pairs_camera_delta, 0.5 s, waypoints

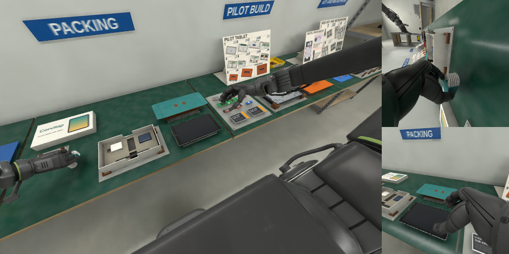R 144 -94 513, -58 70 42, -43 -70 58, 50, tips 13 8 105, 18 71 106, 3 71 105, -10 71 102, -23 73 92. L -485 130 519, -18 -3 98, -96 21 -17, 14, tips 13 -20 104, 13 -58 105, 6 -36 54, -8 -34 49, -18 -34 44. Base. Camera 527, 0 -64 -77

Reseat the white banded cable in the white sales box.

R: position x=+0 y=+0 z=+0 grip=-1 thumb thumb_x=+0 thumb_y=+0 thumb_z=+0 index index_x=+0 index_y=-1 index_z=+0 middle middle_x=+0 middle_y=+0 middle_z=+0 ring ring_x=+0 ring_y=+0 ring_z=+0 little little_x=+0 little_y=+0 little_z=+0 | L: position x=+0 y=-7 z=-8 rotation rx=+0.0 ry=+0.1 rz=+0.0 grip=-14 thumb thumb_x=+1 thumb_y=-15 thumb_z=-4 index index_x=+2 index_y=+15 index_z=-4 middle middle_x=+0 middle_y=-2 middle_z=-1 ring ring_x=-1 ring_y=-2 ring_z=-2 little little_x=+0 little_y=-2 little_z=-1 | base forward=+0 left=+0 turn_left=+0.0
